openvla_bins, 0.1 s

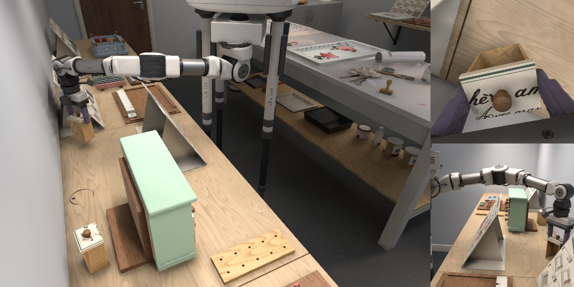R -564 -104 1222, 0 83 55, 90 25 -37, 74. Base. Camera 718, 0 -83 -55

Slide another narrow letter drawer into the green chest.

128 127 128 128 128 128 149 128 128 128
